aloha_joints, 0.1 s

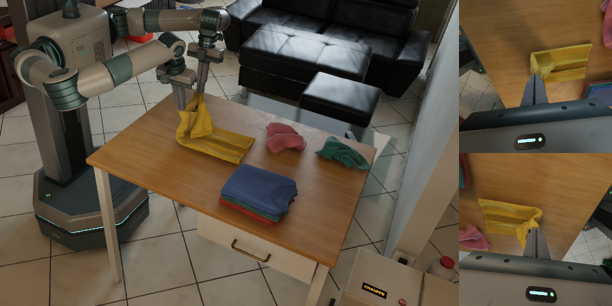R joints 106 31 -87 99 -70 85 -23, 591 -70 933, 0 25 -97, -100 -5 -1, 2. L joints 96 30 -73 100 -77 95 -14, 588 69 933, 1 -24 -97, 100 4 0, 2. Torso joints 506. Base. Camera 1258 -1150 1728, -31 72 -62, 89 45 7
[1.680, 0.521, -1.272, 1.748, -1.351, 1.657, -0.249, 0.02, 1.848, 0.540, -1.521, 1.722, -1.218, 1.489, -0.409, 0.01, 0.506, 0.000, 0.000, 0.000]

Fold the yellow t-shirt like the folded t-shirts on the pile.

[1.679, 0.518, -1.273, 1.737, -1.350, 1.660, -0.257, 0.00, 1.847, 0.536, -1.521, 1.710, -1.214, 1.494, -0.416, 0.00, 0.506, 0.000, 0.000, 0.000]
